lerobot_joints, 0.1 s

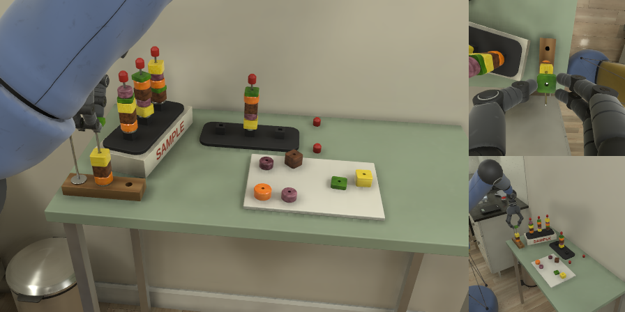R joints -27 136 37 136 -59 28 -5, 527 -283 186, -2 1 -100, -99 10 2, 30, tips 0 -27 176, 15 25 177, -15 25 177. Torso joints 605. Base. Camera -336 -565 674, 83 0 -56, 1 -100 1
{"j1.pos": -27.0, "j2.pos": 136.2, "j3.pos": 37.3, "j4.pos": 135.9, "j5.pos": -59.2, "j6.pos": 28.2, "j7.pos": -5.1, "grip.pos": 20, "thumb_x.pos": 0.0, "thumb_y.pos": -27.5, "thumb_z.pos": 176.0, "index_x.pos": 15.2, "index_y.pos": 25.1, "index_z.pos": 177.4, "middle_x.pos": -15.2, "middle_y.pos": 25.3, "middle_z.pos": 177.2, "t1.pos": 604.5, "forward.pos": 0.0, "left.pos": 0.0, "turn_left.pos": 0.0}

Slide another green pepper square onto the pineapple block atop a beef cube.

{"j1.pos": -27.8, "j2.pos": 136.4, "j3.pos": 37.2, "j4.pos": 136.1, "j5.pos": -58.7, "j6.pos": 27.2, "j7.pos": -4.7, "grip.pos": 10, "thumb_x.pos": 0.0, "thumb_y.pos": -24.4, "thumb_z.pos": 175.3, "index_x.pos": 15.2, "index_y.pos": 22.4, "index_z.pos": 176.6, "middle_x.pos": -15.2, "middle_y.pos": 22.6, "middle_z.pos": 176.4, "t1.pos": 604.5, "forward.pos": 0.0, "left.pos": -0.1, "turn_left.pos": 0.0}
